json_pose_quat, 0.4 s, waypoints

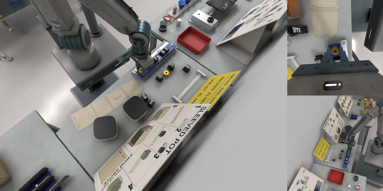R 357 151 52, 1 1 -100, -100 -2 -1, 27. Camera 676 -112 670, -31 27 -91, 65 76 1
{"arm": {"position": [0.357, 0.151, 0.052], "rotation": [0.005, -0.715, 0.699, 0.001], "gripper": 0.027}}

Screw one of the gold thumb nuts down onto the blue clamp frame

{"arm": {"position": [0.357, 0.152, 0.052], "rotation": [0.003, -0.317, 0.948, 0.002], "gripper": 0.000}}
